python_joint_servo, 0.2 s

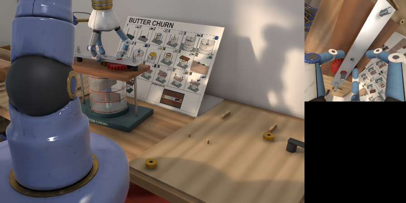R joints -33 24 2 97 -1 55 26, 460 275 194, 7 4 -100, 98 16 7, 55, tips 0 -36 137, 31 18 137, -31 18 137. Torso joints 584. Base. Camera -228 -477 475, 71 59 -39, 64 -77 -1
arm.servo_j([-0.580, 0.411, 0.032, 1.693, -0.020, 0.959, 0.459])
arm.gripper.move(0.055)
arm.move_thumb(0.000, -0.036, 0.137)
arm.move_index(0.031, 0.018, 0.137)
arm.move_middle(-0.031, 0.018, 0.137)
torso.move(0.584)
base.move(0.000, 0.000, 0.000)

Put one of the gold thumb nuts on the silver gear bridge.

arm.servo_j([-0.578, 0.398, 0.033, 1.665, -0.019, 1.004, 0.455])
arm.gripper.move(0.059)
arm.move_thumb(0.000, -0.037, 0.139)
arm.move_index(0.033, 0.019, 0.139)
arm.move_middle(-0.032, 0.018, 0.139)
